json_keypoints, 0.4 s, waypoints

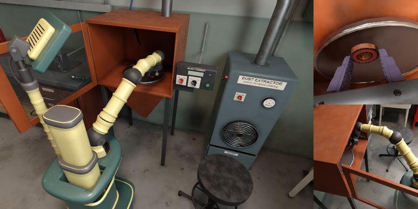R 710 -114 985, 40 33 -86, -63 77 0, 45. Camera -510 -498 1636, 77 21 -60, 29 -96 3
{"arm": {"points": [661.6, -153.1, 1087.2, 730.3, -138.9, 984.5, 688.8, -88.3, 984.6]}}

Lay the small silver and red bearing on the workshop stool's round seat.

{"arm": {"points": [522.7, -168.7, 1089.5, 590.8, -172.2, 987.0, 570.6, -120.4, 986.9]}}
